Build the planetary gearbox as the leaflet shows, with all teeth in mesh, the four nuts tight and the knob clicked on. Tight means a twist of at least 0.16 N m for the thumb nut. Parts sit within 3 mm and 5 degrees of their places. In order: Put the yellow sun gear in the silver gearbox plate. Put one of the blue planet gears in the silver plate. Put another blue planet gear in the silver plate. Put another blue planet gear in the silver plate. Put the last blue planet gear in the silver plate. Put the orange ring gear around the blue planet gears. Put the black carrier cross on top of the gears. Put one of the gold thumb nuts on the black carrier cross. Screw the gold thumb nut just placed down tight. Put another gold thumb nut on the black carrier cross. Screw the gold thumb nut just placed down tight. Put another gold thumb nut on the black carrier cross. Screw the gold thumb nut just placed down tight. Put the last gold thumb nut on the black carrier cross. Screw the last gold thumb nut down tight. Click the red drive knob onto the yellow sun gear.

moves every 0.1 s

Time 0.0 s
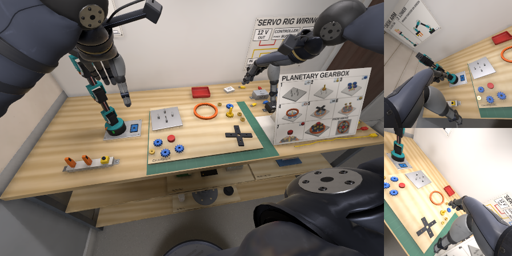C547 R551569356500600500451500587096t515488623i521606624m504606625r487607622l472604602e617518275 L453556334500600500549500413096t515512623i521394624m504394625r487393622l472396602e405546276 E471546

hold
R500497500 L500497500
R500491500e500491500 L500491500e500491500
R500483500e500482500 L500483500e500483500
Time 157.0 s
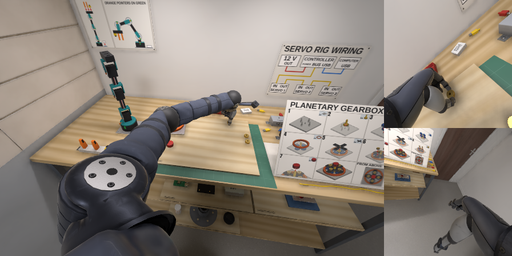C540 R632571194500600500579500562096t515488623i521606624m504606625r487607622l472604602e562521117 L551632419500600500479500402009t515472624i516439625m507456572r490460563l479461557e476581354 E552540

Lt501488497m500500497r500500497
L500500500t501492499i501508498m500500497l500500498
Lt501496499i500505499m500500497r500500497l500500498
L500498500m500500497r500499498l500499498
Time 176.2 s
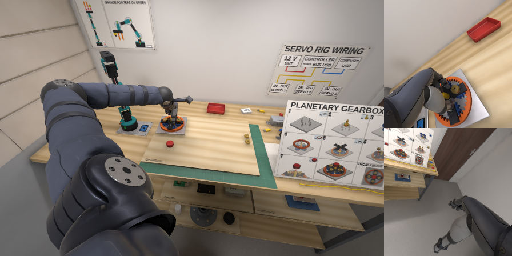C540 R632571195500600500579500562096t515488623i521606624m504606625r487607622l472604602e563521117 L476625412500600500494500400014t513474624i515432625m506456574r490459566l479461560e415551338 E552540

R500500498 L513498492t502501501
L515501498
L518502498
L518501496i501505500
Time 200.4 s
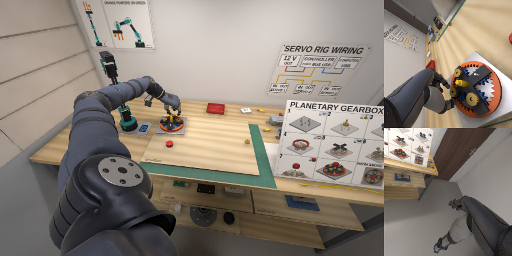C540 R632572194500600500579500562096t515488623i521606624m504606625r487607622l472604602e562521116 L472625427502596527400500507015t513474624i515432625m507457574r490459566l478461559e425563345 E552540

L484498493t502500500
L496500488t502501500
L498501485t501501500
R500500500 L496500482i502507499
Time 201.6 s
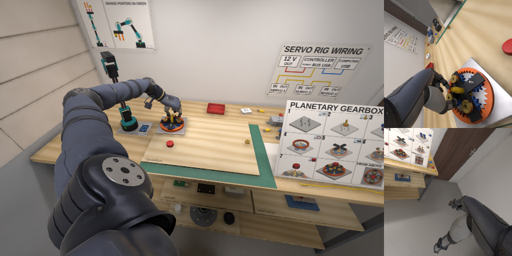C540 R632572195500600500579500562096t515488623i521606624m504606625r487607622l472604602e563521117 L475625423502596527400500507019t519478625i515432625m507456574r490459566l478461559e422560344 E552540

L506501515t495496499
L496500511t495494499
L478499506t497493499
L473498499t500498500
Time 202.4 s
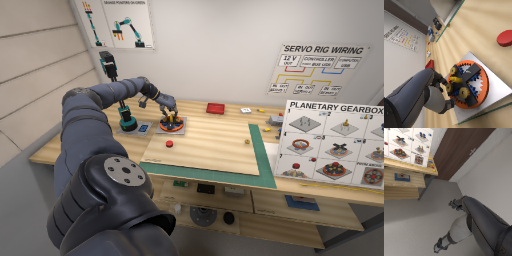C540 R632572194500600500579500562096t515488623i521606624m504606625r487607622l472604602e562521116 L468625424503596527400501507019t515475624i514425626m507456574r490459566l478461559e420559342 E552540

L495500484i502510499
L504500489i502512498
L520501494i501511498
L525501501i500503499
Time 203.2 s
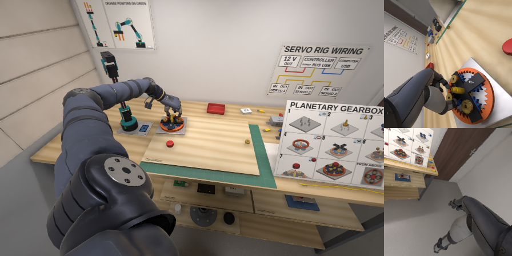C540 R632572194500600500579500562096t515488623i521606624m504606625r487607622l472604602e563521117 L475625423502596527400500507019t519479625i515433625m507456574r490459566l478461559e422560344 E552540

L506501515
L497500511t495493499
L479499505t498493499
L473498498t500498499
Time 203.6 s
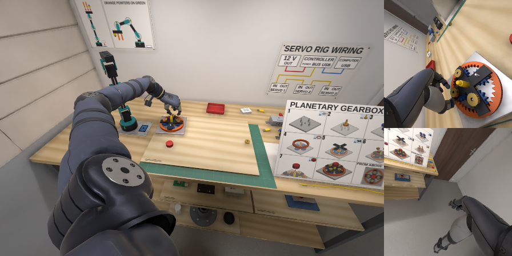C540 R632572194500600500579500562096t515488623i521606624m504606625r487607622l472604602e562521117 L472625427502596527400500507014t513473624i515432625m507456574r490459566l478461559e425563345 E552540

L484499492t501501500
L495500488t502502500
R501500501 L497500486
L496500484i502507499
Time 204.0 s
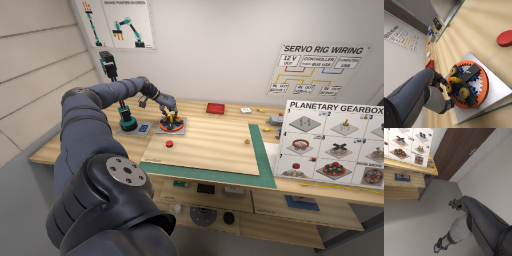C540 R632572194500600500579500562096t515488623i521606624m504606625r487607622l472604602e562521116 L468625423502596527400501507019t515474624i514424626m507456574r490459566l478461559e420558342 E552540

L495499484i502510499
L504500488i502512498
L520500493i501511498
L525501500i500503500
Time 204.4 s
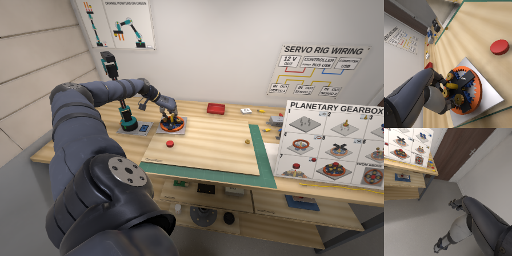C540 R632571195500600500579500562096t515488623i521606624m504606625r487607622l472604602e563521117 L469624419502596527400500507014t515475624i516434625m507457574r490459566l478461559e418555341 E552540

R501501499 L516500508i499497501
L505500512
L502500514
L503501516t496499500
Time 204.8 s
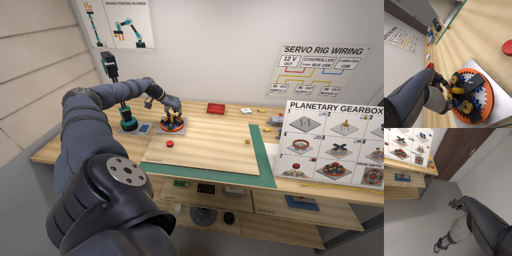C540 R632572194500600500579500562096t515488623i521606624m504606625r487607622l472604602e563521117 L475624423502596527400500507018t520478624i515433625m507456574r490459566l478461559e422560344 E552540

R501500502 L506502516t494497500i500499500
L497502512t494494499
L480500507t496492499
L474499500t500497500
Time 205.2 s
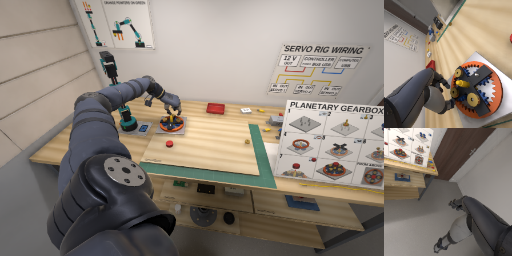C540 R632572194500600500579500562096t515488623i521606624m504606625r487607622l472604602e562521116 L472625427502596527400500507015t513474624i515432625m507456574r490459566l478461559e425564345 E552540

L484499492t502500500
L495501487
L497501485
R500500500 L495500484i501506499
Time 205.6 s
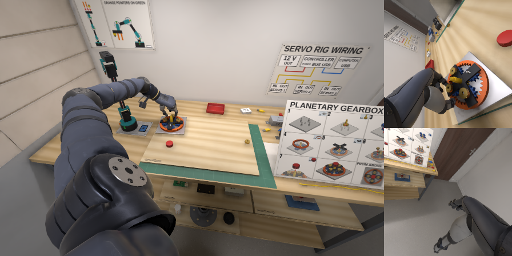C540 R632572194500600500579500562096t515488623i521606624m504606625r487607622l472604602e562521116 L468625423503596527400501507018t515474624i514425626m507456574r490459566l478461559e420559343 E552540

L495500484t500501500i502509499
L504500488i502511498
L520500494i501511498
L525500501i500503499
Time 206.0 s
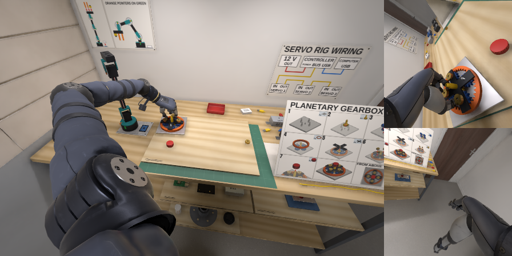C540 R632571195500600500579500562096t515488623i521606624m504606625r487607622l472604602e563521117 L471625419502596527400500507015t514476624i516435624m507457574r490459566l478461559e419555341 E552540

R501501499 L516500508i500498501
L505499512i500496501
L502500514
L502501512t496497500i499499500
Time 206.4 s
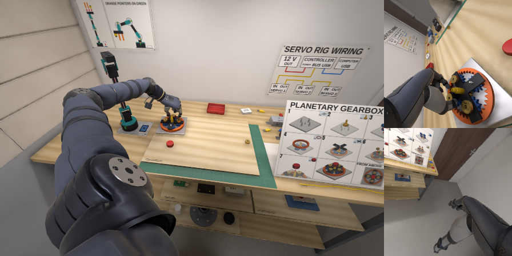C540 R632572194500600500579500562096t515488623i521606624m504606625r487607622l472604602e563521117 L475625423502596527400500507019t519479625i516432625m507456574r490459566l478461559e422561344 E552540

L503501507
Lt496493499
Lt497492499
Lt497490498
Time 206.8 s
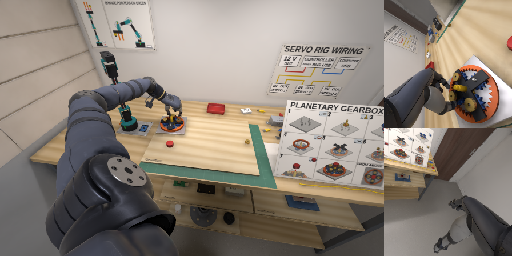C540 R632571194500600500579500562096t515488623i521606624m504606625r487607622l472604602e563521117 L475625424502596527400500507021t515480625i515432625m507457574r490459566l478461559e423562345 E552540

Lt498490498
L504499503t499489498
L506498509t501489498
L497498510
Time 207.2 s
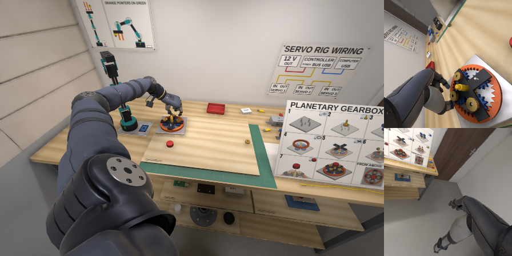C540 R632571194500600500579500562096t515488623i521606624m504606625r487607622l472604602e563521117 L476625426502596527400500507015t512475624i515432625m507457574r490459566l478461559e425564346 E552540

L480499505t503492499
L475499499t502500500
R499499500 L483499492t502505501
L494500487t501507501
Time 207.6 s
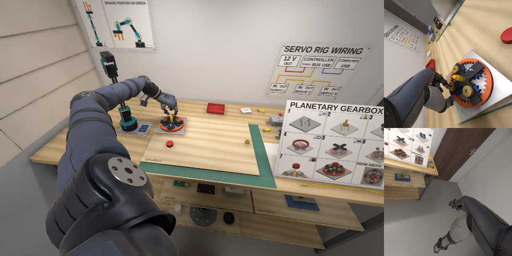C540 R632571194500600500579500562096t515488623i521606624m504606625r487607622l472604602e563521117 L469624427503596527400501507011t515469623i514430625m507456574r490459566l478461559e423562344 E552540

L497500485
L497500484
L495500484i502508499
R499499500 L504501488i502510499
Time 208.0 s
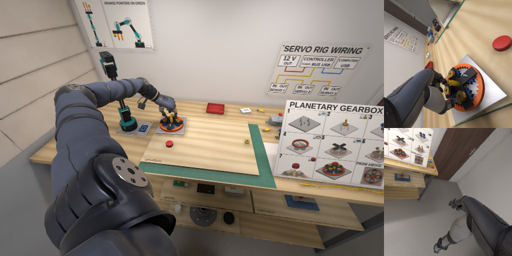C540 R632572195500600500579500562096t515488623i521606624m504606625r487607622l472604602e562521117 L468624421502596527400501507018t515474624i514426626m507456574r490459566l478461559e418555342 E552540

L520501494i502510499
L525501501i500503500
R501501500 L515500508i499499500
R500500499 L504499512i499497500
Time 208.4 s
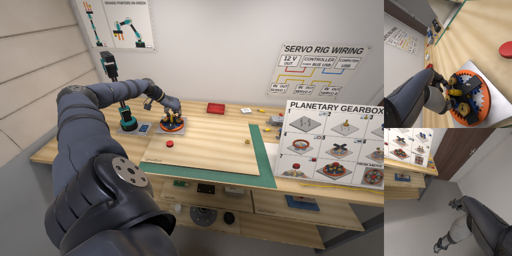C540 R632572195500600500579500562096t515488623i521606624m504606625r487607622l472604602e563521117 L475625420502596527400500507015t517476624i515434625m507457574r490459566l478461559e420558343 E552540

L502499514
L503500516t495497500
L506500515t494495499
L496500511t495493499
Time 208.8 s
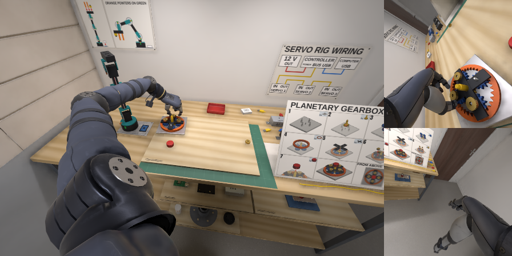C540 R632571194500600500579500562096t515488623i521606624m504606625r487607622l472604602e563521117 L476625426502596527400500507019t515478625i515432625m507456574r490459566l478461559e425564345 E552540

L478499506t498494499
L473498499t500498500
L484500493t501501500
L495502488t502502500
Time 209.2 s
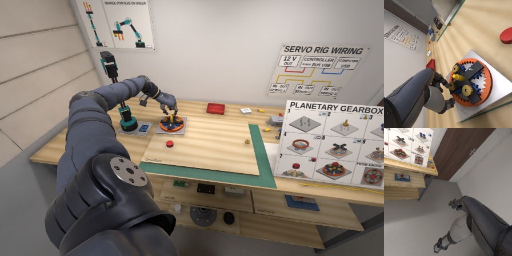C540 R632571194500600500579500562096t515488623i521606624m504606625r487607622l472604602e563521117 L468624427503596527400501507016t513473624i514429626m507456574r490459566l478461559e423562344 E552540

L497502485
L496500484i502507499
L495499484i502510499
R499499500 L505499488i502512499
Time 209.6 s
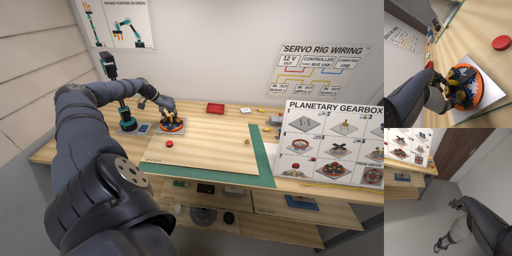C540 R632572194500600500579500562096t515488623i521606624m504606625r487607622l472604602e562521117 L467624421502596527400501507019t515475624i515425626m507456574r490459566l478461559e418555342 E552540

L521500494i501512499
R500500501 L526500502i500505499
R500501500 L516500509i499498500
R500500499 L505500513
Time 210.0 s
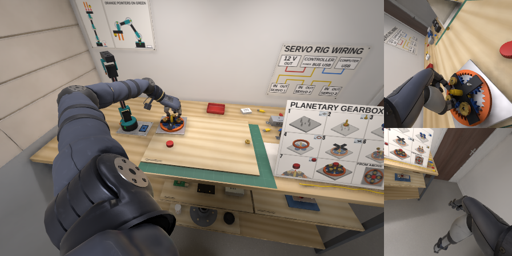C540 R632572195500600500579500562096t515488623i521606624m504606625r487607622l472604602e562521117 L475625421502596527400500507015t517476624i515436625m507456574r490459566l478461559e420558343 E552540

L501500514i500496500
L503501515t495496500i500498500
L506501515t494494500
L497501511
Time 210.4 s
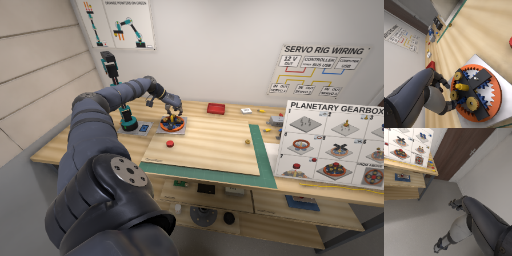C540 R632571194500600500579500562096t515488623i521606624m504606625r487607622l472604602e563521117 L476625426502596527400501507018t514477625i515432625m507456574r490459566l478461559e425565345 E552540

L479500505t498494499
L474498498t501500500
L484499492
L495500488t502502500
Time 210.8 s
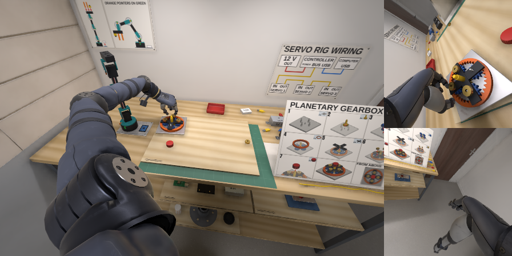C540 R632571194500600500579500562096t515488623i521606624m504606625r487607622l472604602e563521117 L469624427503596527400501507016t514473624i514429625m507456574r490459566l478461559e423562344 E552540

L497501485
R500500500 L496500484i501506500
L495500484i502509499
L504501489i502511499
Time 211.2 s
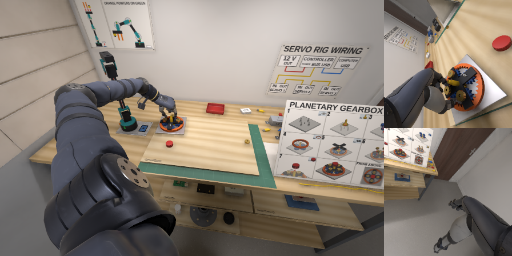C540 R632572195500600500579500562096t515488623i521606624m504606625r487607622l472604602e563521117 L468624421502596527400501507018t515474624i514425626m507457574r490459566l478461559e418555342 E552540

L520501494i501511498
L524501501i500505499
R501501499 L515500508i499499500
L505499512i499497501
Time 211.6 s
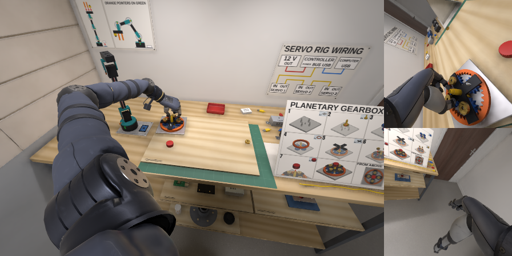C540 R632572194500600500579500562096t515488623i521606624m504606625r487607622l472604602e562521117 L474625420502596527400500507015t517476624i515435625m507457574r490459566l478461559e420558343 E552540

L502499514i500497501
L503500515t495497500
L506501514i500499500
L497500510t496493499
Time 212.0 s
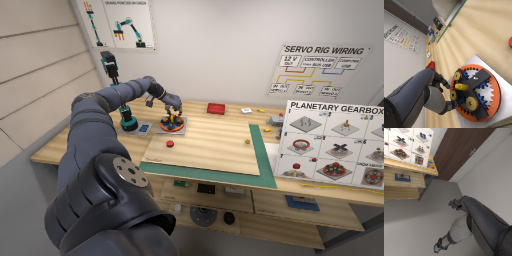C540 R632571194500600500579500562096t515488623i521606624m504606625r487607622l472604602e563521116 L476625426502596527400501507018t514478625i515432626m507457574r490459566l478461559e425565345 E552540

L480500506
L475499500t500498500
L485500493t501501500
L495500488
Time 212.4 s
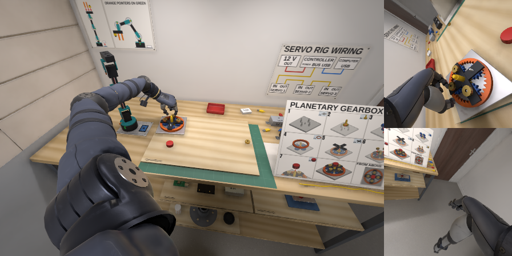C540 R632571194500600500579500562096t515488623i521606624m504606625r487607622l472604602e563521117 L469625427503596527400501507015t514473624i514430626m507456574r490459566l478461559e423563344 E552540

R501500501 L497500485
R500500500 L497500483t501501500i501505499
L496500484i502508499
L504500488i502510498
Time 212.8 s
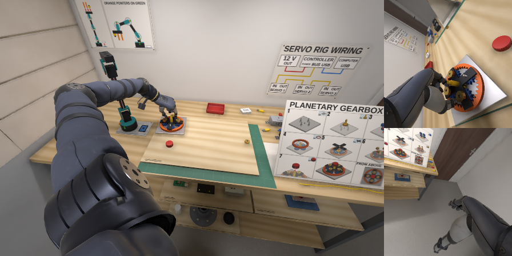C540 R632572195500600500579500562096t515488623i521606624m504606625r487607622l472604602e563521117 L468625421502596527400500507018t515475624i514426626m507456574r490459566l478461559e419555342 E552540

L519500494i501510498
L523501502i500503500
R501500500 L515500509i499498501
L505499513
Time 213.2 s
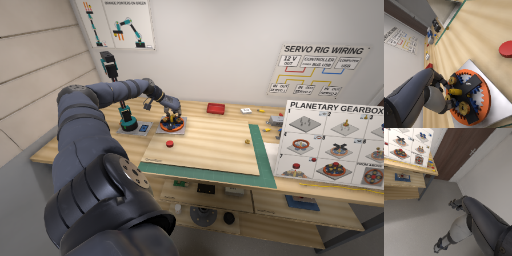C540 R632572195500600500579500562096t515488623i521606624m504606625r487607622l472604602e562521117 L475625421502596527400500507016t517476625i515434625m507457574r490459566l478461559e420558343 E552540

L502498514
L503500515t496496499i500499500
L505501515t495494499
R501501500 L496500510t496493499
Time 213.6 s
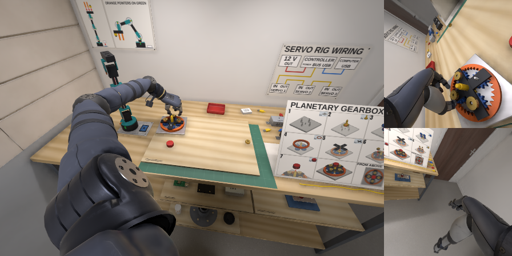C540 R632571194500600500579500562096t515488623i521606624m504606625r487607622l472604602e563521117 L476625427502596527400501507017t514477624i515432625m507456574r490459566l478461559e425566345 E552540

L479499505
L474497499t501500500
L485499492
L495500488
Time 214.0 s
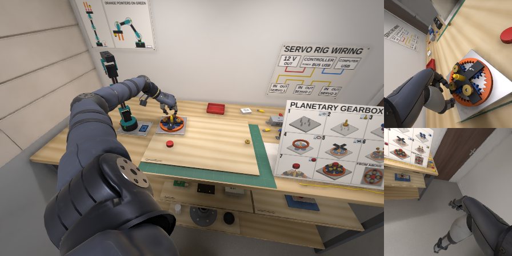C540 R632571194500600500579500562096t515488623i521606624m504606625r487607622l472604602e563521117 L469624427502596527400501507015t514473624i515431626m507456574r490459566l478461559e423563344 E552540

L498501485t501501500
R500500500 L497500484i502506499
L495500484i502509499
L504501488i502511498
